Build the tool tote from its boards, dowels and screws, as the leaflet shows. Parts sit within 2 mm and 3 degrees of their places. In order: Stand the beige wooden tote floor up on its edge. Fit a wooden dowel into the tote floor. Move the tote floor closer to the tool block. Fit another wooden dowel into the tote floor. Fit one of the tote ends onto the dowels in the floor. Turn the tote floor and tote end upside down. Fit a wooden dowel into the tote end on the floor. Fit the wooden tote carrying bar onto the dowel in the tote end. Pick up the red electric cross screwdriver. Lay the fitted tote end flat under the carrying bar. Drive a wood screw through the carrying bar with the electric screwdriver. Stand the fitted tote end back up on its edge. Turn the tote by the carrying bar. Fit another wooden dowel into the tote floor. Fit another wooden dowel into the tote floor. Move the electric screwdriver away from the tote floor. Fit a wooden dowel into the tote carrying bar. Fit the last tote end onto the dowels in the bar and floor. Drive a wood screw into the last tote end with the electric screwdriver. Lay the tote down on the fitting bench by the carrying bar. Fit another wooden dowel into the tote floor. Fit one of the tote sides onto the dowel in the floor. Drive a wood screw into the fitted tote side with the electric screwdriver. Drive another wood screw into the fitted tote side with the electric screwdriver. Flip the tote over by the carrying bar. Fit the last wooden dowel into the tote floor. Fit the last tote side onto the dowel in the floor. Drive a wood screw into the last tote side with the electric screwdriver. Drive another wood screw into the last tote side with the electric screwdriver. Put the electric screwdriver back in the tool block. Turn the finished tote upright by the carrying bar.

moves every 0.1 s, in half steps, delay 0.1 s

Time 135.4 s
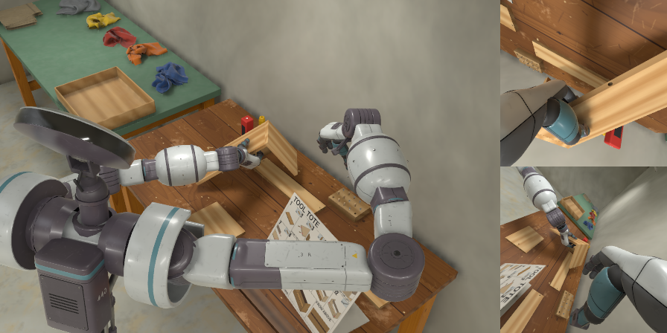C541 R570756558521597514445499584088t521503653i530612655m506612654e577718419 L498817650506504600432427507008t519456653i530429654m506426654e371785566

R554518455488500515500 L482474502502498506500
R522506484 L494490500t509456477
hold
hold
hold
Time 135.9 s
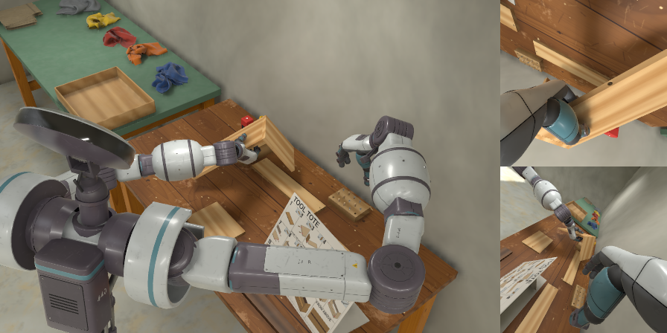C541 R581760548510599507445500583088t521503653i530612655m506612654e577720415 L495811650506503600435424506008t520456653i530429654m506426654e369782568

hold
R501498496
R501496496 L501496496
hold
hold
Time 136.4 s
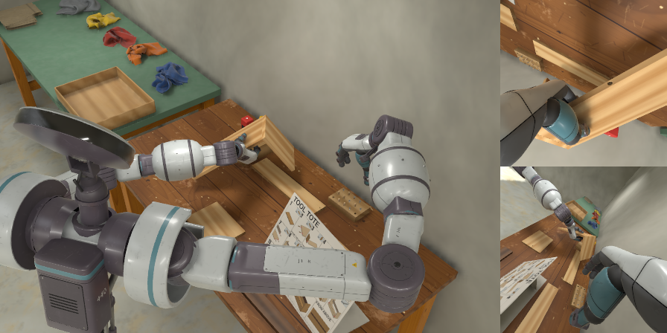C541 R581759548510599506445500583088t521503653i530612655m506612654e577720415 L495811650506503600435425506008t520456653i530429654m506426654e369782568

L500498500
Lt510456477
R501500497 L499496498
R522506479496500506500 L485492499502500506500
R547514455490500514500 L464488500504498511500
